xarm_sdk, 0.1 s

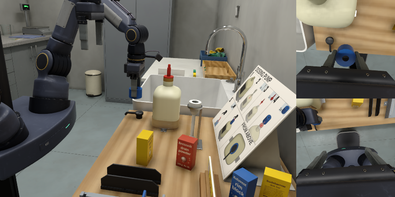R 307 31 353, 0 0 -100, 0 -100 0, 110. L 416 187 150, -1 0 -100, -1 -100 0, 50. Base. Camera 618 -718 454, -15 93 -34, 98 17 3
right.set_servo_cartesian([307.3, 31.4, 352.5, 179.9, 0.1, 0.0])
right.set_gripper_position(850)
left.set_servo_cartesian([416.3, 187.4, 149.5, -179.8, 0.5, -0.3])
left.set_gripper_position(388)
base.move(0.0, 0.0, 0.0)

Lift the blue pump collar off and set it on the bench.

right.set_servo_cartesian([306.9, 31.3, 352.6, 179.9, 0.0, 0.0])
left.set_servo_cartesian([417.4, 179.1, 104.1, -179.9, 0.3, -0.1])
left.set_gripper_position(313)
base.move(0.1, 0.1, 0.0)
